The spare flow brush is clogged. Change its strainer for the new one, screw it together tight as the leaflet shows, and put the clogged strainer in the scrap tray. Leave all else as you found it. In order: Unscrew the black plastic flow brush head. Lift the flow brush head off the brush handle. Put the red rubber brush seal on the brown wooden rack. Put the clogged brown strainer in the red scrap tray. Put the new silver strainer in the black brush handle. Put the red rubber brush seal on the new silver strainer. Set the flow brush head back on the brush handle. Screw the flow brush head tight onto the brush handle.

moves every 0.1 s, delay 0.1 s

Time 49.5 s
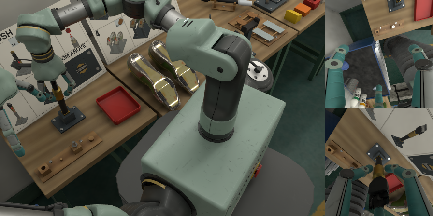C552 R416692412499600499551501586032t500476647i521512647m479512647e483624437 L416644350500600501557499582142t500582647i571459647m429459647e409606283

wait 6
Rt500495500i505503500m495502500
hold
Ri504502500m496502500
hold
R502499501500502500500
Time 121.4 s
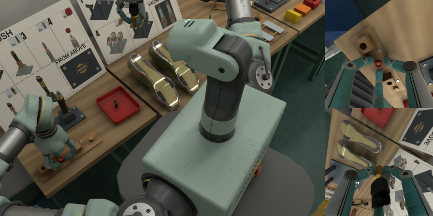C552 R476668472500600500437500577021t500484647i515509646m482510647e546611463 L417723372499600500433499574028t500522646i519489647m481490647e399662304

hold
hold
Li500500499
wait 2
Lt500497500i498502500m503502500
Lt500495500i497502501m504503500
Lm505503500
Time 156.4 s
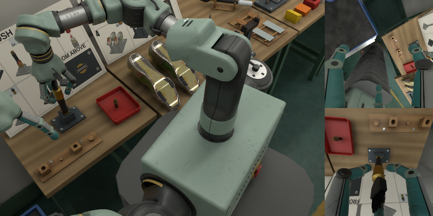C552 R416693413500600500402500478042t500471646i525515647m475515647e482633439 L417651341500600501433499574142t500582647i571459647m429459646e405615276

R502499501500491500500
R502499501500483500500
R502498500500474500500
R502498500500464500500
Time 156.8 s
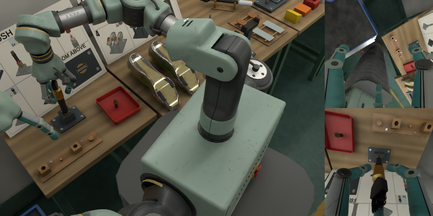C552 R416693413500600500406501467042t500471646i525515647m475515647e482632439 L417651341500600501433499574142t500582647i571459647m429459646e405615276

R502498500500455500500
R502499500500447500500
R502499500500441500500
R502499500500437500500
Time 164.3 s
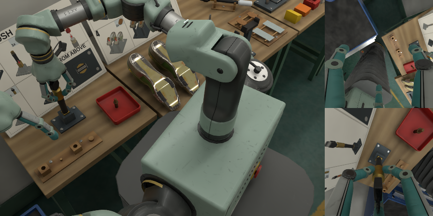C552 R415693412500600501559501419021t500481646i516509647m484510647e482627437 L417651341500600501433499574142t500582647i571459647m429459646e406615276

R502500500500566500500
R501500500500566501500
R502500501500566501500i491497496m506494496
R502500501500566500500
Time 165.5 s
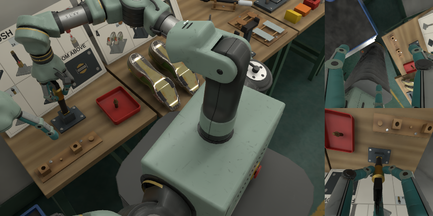C552 R416693413501600500404501471021t500481646i515509646m483509646e482632438 L417651341500600501433500574142t500582647i571459647m429459646e406616276

R502499500500503500500
hold
hold
Rt500505498i494497498m505496498
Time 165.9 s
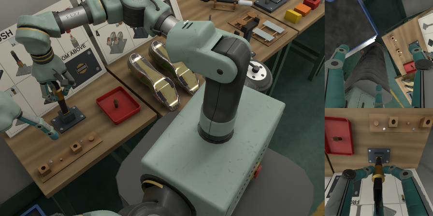C552 R416693413500600500402500478021t500481646i515509646m483509646e482633439 L417651341500600501433499574142t500582647i571459647m429459646e406616276

Rt500502499i498499499m502499499
Rt500499500i501500500m499500500
Rt500498500i502501500m498501500
Rt500497500i503502500m497501500
Rt500496500i504502500m496502500
Rt500493500i508505500m494504500
hold
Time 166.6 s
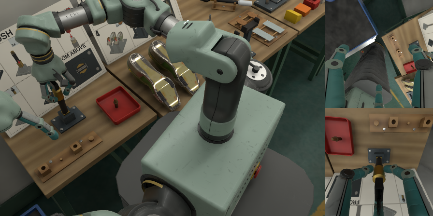C552 R416693413501600500402501478030t500476646i519511647m480511646e482633439 L417651341500600501433499574142t500582647i571459647m429459646e406616276

Rt500496500
hold
R502499500500499500500
R502499500500494500500
R502499500500488500500
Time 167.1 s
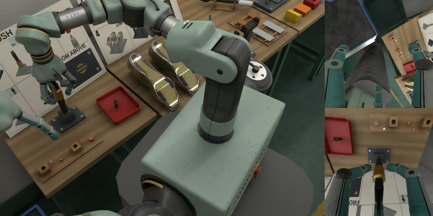C552 R416693413501600500402501478041t500471646i525515647m475514646e482633439 L417651341500600501433499574142t500582647i571459647m429459646e406616276

R501498500500478500500
R501498500500469500500
R501499501500459500500
R502499501500451500500
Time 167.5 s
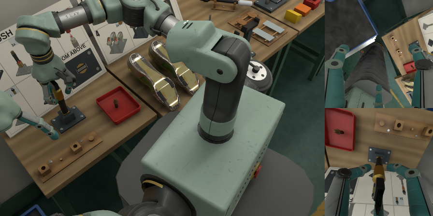C552 R416693413501600500409501459041t500471646i525515647m475514646e482632438 L417651341500600501433499574142t500582647i571459647m429459646e406616276

R502499500500444500500
R502499500500439500500
R502498500500435500500
R502498500500434500500
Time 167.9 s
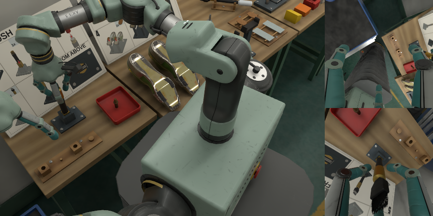C552 R415693413501600501447501415042t500471646i525515647m475514646e482630438 L417651341500600501433499574142t500582647i571459647m429459646e406616276

R502499500500434500500
R502499500500434500500
R502499500500433500500
R502499500500433500500
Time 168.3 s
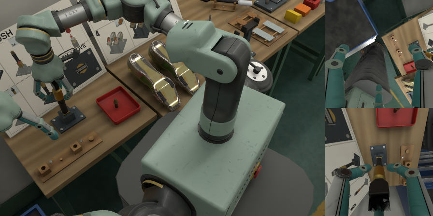C552 R415693413500600501518501402042t500471646i525515647m475514646e482628437 L417651341500600501433499574142t500582647i571459647m429459646e406616276

R501498500500433500500
R502499500500434500500
R501499500500434500500
R502499500500434500500
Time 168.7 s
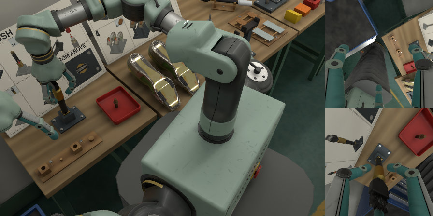C552 R415693412500600501580501441042t500471646i525515647m475514646e482626437 L417651341500600501433499574142t500582647i571459647m429459646e406616276

R502498500500433500500
R502498500500433500500
R502498500500433500500
R502499500500434500500
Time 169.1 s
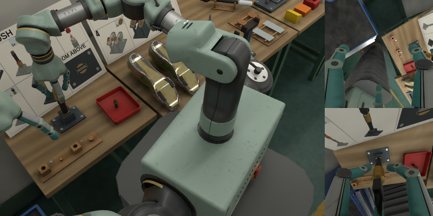C552 R416693412500600501599500511042t500471646i525515647m475514646e482625436 L417651341500600501433499574142t500582647i571459647m429459646e406616276

R502499500500434500500
R502499500500434500500
R501499500500433500500
R501499500500433500500
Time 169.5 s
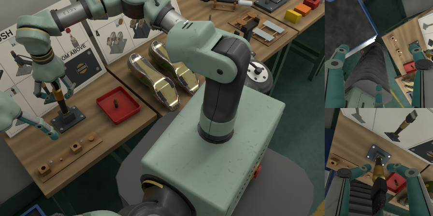C552 R416693412500600500566500575042t500471646i525515647m475514646e482624436 L417651341500600501433499574142t500582647i571459647m429459646e406616276

R501499500500433500500
R502498501500434500500
R502498501500434500500
R502498500500434500500
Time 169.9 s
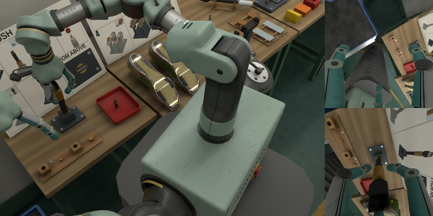C552 R416693412500600500497500600042t500471646i525515647m475514646e482623435 L417651341500600501433499574142t500582647i571459647m429459646e406616276

R502499500500437500500
R502499500500440500500
R502499500500447500500
R502499500500455500500
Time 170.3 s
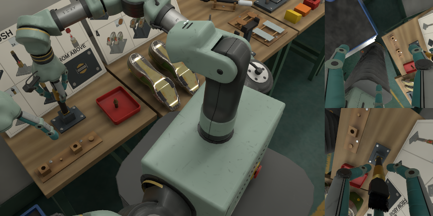C552 R416693413500600500432500573042t500471646i525515647m475514646e482622435 L417651341500600501433499574142t500582647i571459647m429459646e406616276

R501499500500465500500
R501499500500474500500
R501499500500484500500
hold
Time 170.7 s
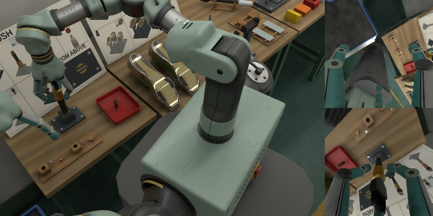C552 R416693413500600500407500537042t500471646i525515647m475514646e482622435 L417651341500600501433499574142t500582647i571459647m429459646e406616276

hold
Rt500504500i496498500m503498500
Rt500505500m504498500
Ri496497500
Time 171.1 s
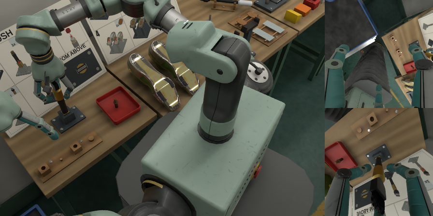C552 R416693413500600500405500530041t500472646i525514647m476514646e482622435 L417651341500600501433499574142t500582647i571459647m429459646e406616276

Rt500505500i496497500m504498500
Rt500505500i496497500m504498500
Ri496498500m504498500
Rt500505500i495498500m504498500
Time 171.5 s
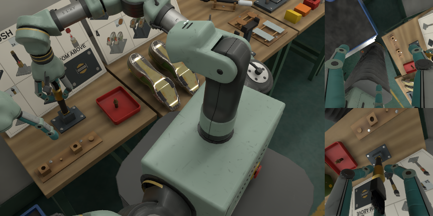C552 R416693413500600500405500530027t500479646i519511647m481511646e482622435 L417651341500600501433499574142t500582647i571459647m429459646e406616276

Rt500505500i495498500m504498500
Rt500499500i499500500m504498500
Rt500503498i496498498m503498498
Rt500506496i491495495m508495495
Rt500510496i489493494m510494494
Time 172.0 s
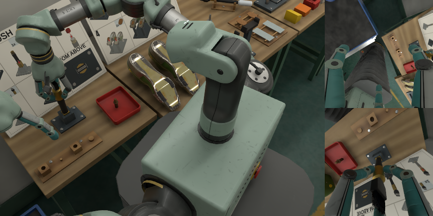C552 R416693413500600500405500530023t500480647i517510647m483510647e482622435 L417651341500600501433499574142t500582647i571459647m429459646e406616276

Rt500507497i491495496m508495496
Ri492495496
hold
R502498501500503500500
R502498501500507500500
R502498500500514500500
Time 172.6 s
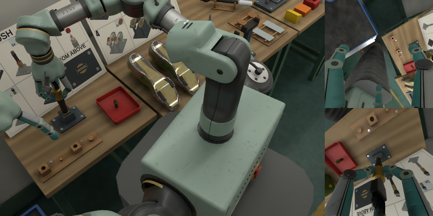C552 R416694413500600500405500531021t500482646i516509646m484509646e482622435 L417651341500600501433499574142t500582647i571459647m429459646e406616276

R502498500500521500500
R502498500500528500500
R502498500500533500500
R502498500500535501500
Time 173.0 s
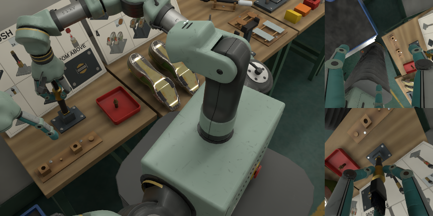C552 R416694413500600500413501549021t500482646i517509646m484510646e482622435 L417651341500600501433499574142t500582647i571459647m429459646e406616276

R502498500500537501500t500507497i490496495m507494496
R502498500500537501500m508494496
R502498500500537500500i490495495
R502498500500537500500t500508497m508493496
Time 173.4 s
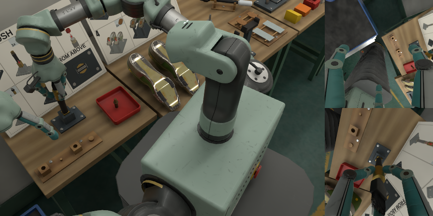C552 R416694413500600500439500580021t500482646i516509646m484510646e482623435 L417651341500600501433499574142t500582647i571459647m429459646e406616276

R502498500500537500500
R502498500500537500500
R502498500500537500500
R502498501500537500500
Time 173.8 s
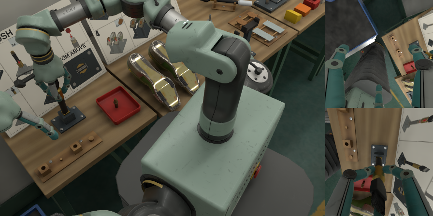C552 R416694413500600500477500597021t500482646i517509646m484509646e482623435 L417651341500600501433499574142t500582647i571459647m429459646e406616276

R502498501500537501500
R502498500500537501500
R502498500500537501500
R502498500500538500500t500507497i492496496m507495496
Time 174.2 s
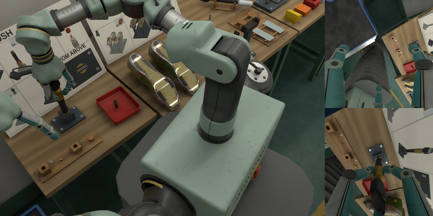C552 R416694412500600500518500598021t500482646i516509646m484509646e482623435 L417651341500600501433499574142t500582647i571459647m429459646e406616276

R502498500500538500500
R502498500500537500500
R502498500500537500500
R502498500500537500500
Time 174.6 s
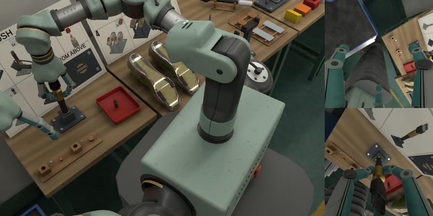C552 R416694412500600500557500582021t500482646i517509646m484510646e482624436 L417651341500600501433499574142t500582647i571459647m429459646e406616276

R502498500500537500500
R502498500500537500500
R502499500500537500500e498507501
R502499500500537500500
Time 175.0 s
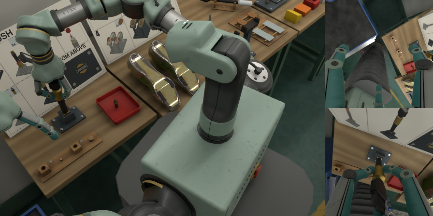C552 R416694412500600500585500552021t500482646i517509646m484510646e482624436 L417651341500600501433499574142t500582647i571459647m429459646e406616276

R502499500501537500500
R502498500501537500500
R502498500500537501500m506494496
R502498500500537501500
